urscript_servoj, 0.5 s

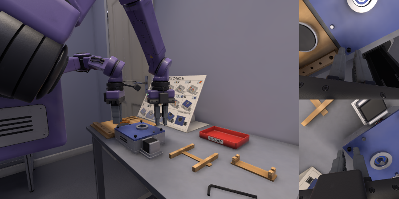R joints 151 -10 21 106 11 -50 154, 460 -84 89, 0 0 -100, -90 44 0, 18. L joints 107 34 77 127 -52 -95 -103, 344 56 89, 0 0 -100, -67 -74 0, 18. Torso joints 673. Base. Camera 86 -498 253, 61 78 -14, 79 -61 -2
servoj([2.6345, -0.1755, 0.3585, 1.8587, 0.1875, -0.8727, 2.6847]) # right
rq_move(205) # right
servoj([1.8689, 0.5967, 1.3434, 2.2189, -0.9125, -1.6519, -1.7994]) # left
rq_move(205) # left
set_torso([0.673])
set_base([0.000, 0.000, 0.0000])

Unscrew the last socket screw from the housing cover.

servoj([2.5919, -0.1929, 0.3488, 1.8551, 0.1760, -0.8255, 2.6670]) # right
servoj([1.8336, 0.5931, 1.3153, 2.2203, -0.9772, -1.6216, -1.8017]) # left
set_base([0.000, 0.000, -0.0001])
